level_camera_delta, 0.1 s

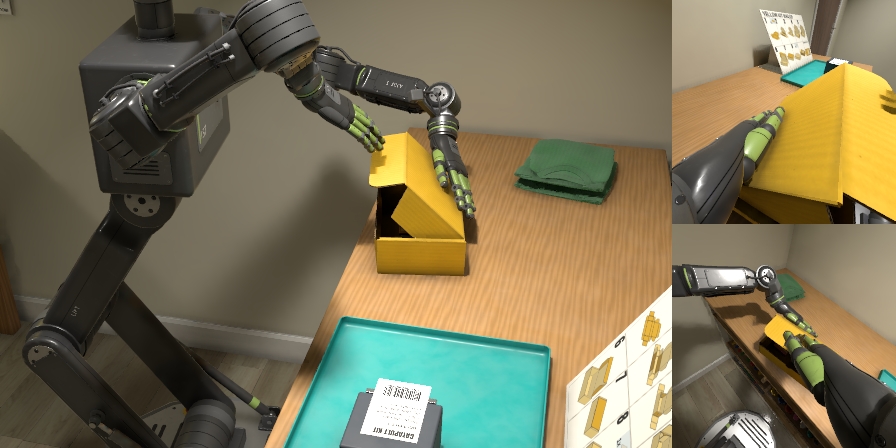R -35 669 1459, -24 93 29, 97 20 17, 30, tips 56 104 74, 27 143 97, 5 153 102, -18 145 98, -40 123 85. L 163 827 1506, -51 78 -37, -60 -2 80, 29, tips 55 -104 74, 27 -144 97, 4 -153 102, -17 -142 102, -39 -121 88. Base. Camera 1732, -1 50 86, 100 2 0

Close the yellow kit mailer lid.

R498500511491498504499t500500500m500500500 L500501500500500500499t500500501i500500501m500500500r500497496l500498496 B500500500
